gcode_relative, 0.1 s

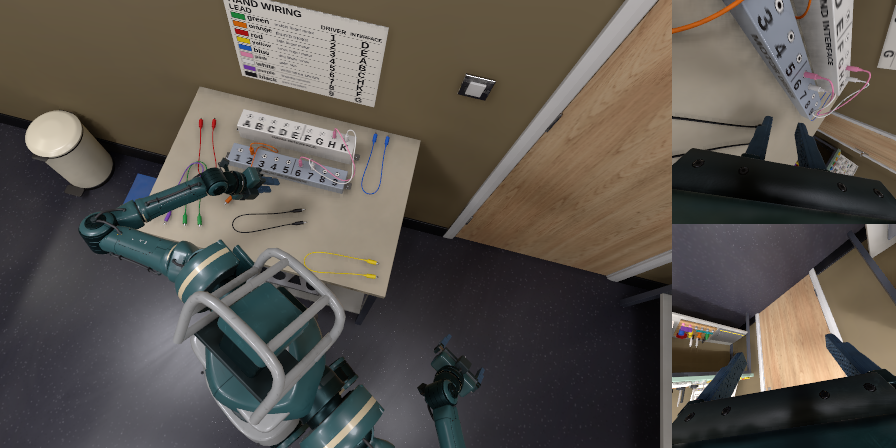R 410 -329 98, 71 0 -71, 0 100 0, 110. L 344 412 112, 67 -22 -71, 65 -26 71, 32. Base. Camera 63 -134 1344, 26 24 -93, 74 -68 3

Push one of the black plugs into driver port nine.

T2 G91 G1 X1.3 Y-4.7 Z-1.2 A2.3 B-0.7 C-3.3 S32.5
